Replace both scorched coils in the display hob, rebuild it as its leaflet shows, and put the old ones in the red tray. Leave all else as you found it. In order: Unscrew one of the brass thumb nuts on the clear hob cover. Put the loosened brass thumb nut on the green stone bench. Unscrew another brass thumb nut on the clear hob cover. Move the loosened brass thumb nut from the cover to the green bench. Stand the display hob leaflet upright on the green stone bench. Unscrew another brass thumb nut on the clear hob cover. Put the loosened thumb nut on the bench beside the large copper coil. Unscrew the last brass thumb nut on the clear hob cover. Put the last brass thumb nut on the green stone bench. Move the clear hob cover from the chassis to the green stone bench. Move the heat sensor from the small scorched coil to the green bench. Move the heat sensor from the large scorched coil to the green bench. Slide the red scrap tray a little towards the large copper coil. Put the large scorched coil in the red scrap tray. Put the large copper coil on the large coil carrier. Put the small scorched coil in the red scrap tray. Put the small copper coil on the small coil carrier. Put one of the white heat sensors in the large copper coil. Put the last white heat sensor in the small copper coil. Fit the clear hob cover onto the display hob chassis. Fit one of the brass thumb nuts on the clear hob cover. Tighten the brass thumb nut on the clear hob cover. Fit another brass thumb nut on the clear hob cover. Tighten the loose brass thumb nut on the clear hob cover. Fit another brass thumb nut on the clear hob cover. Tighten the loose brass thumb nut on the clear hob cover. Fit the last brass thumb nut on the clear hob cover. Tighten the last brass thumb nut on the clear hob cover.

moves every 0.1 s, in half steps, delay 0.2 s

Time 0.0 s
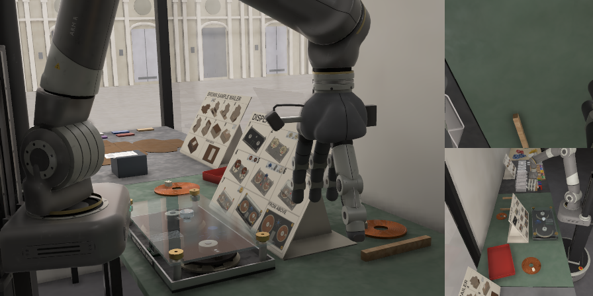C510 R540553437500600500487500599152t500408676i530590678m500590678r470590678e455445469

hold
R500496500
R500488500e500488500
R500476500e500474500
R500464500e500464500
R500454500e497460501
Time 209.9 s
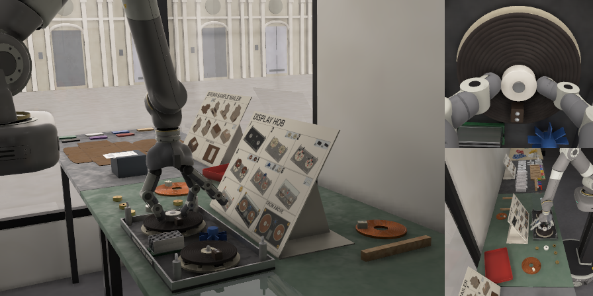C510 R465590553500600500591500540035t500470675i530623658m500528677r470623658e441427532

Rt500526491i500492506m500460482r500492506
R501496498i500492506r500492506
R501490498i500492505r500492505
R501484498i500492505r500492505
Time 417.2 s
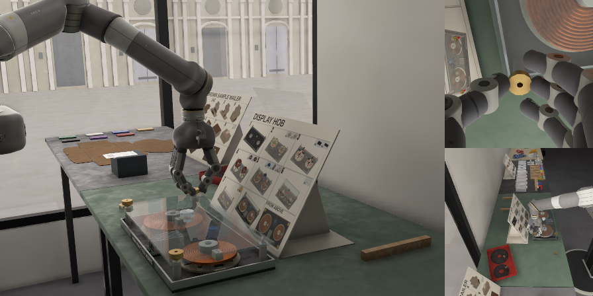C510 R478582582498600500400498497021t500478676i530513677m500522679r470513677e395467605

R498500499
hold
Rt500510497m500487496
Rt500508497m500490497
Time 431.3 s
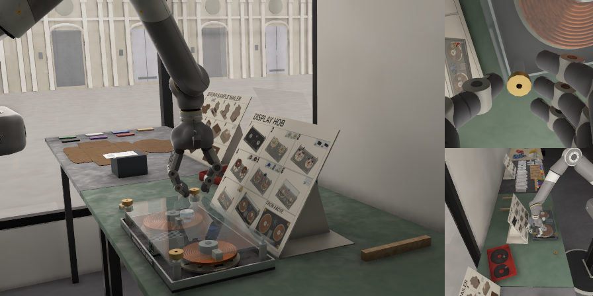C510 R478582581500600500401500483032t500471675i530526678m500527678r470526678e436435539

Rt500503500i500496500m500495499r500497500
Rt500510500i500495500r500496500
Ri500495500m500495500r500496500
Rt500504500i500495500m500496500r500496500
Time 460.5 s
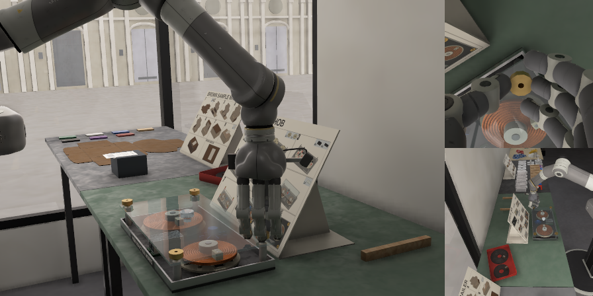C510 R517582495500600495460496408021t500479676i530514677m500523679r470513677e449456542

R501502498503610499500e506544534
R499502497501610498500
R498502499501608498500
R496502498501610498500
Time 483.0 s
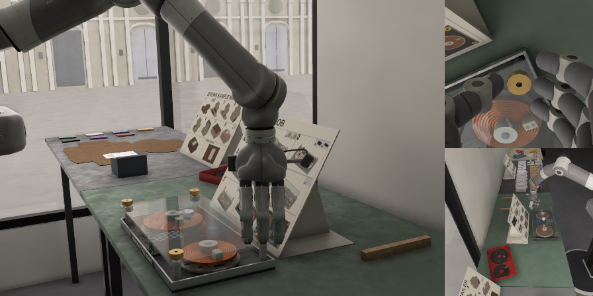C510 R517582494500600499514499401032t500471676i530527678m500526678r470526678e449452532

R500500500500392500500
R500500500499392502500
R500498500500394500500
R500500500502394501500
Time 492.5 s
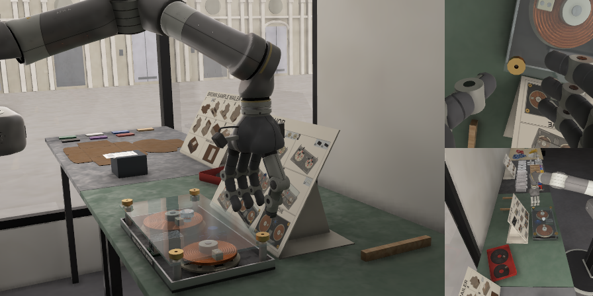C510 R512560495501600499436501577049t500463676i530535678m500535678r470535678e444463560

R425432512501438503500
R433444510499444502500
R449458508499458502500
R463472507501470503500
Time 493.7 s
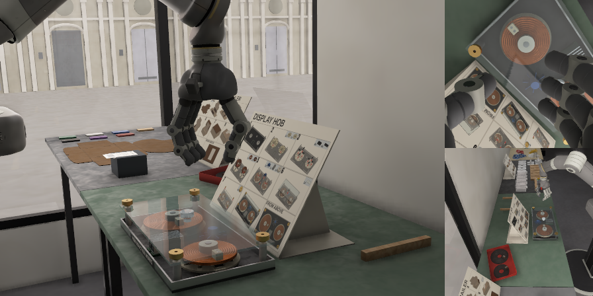C510 R493543498500600500406500533049t500463676i530535678m500535678r470535678e426435560

hold
hold
hold
hold
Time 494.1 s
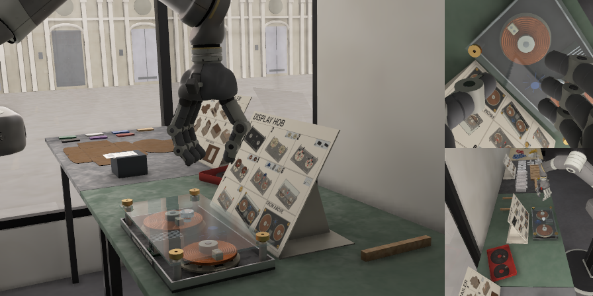C510 R493543498500600500406500533049t500463676i530535678m500535678r470535678e426436560

hold
hold
hold
hold
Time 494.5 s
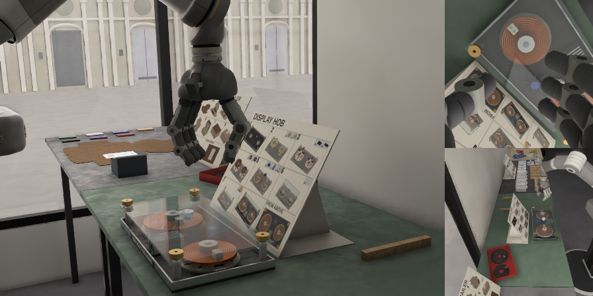C510 R493543498500600500406500533049t500463676i530535678m500535678r470535678e426436560

done
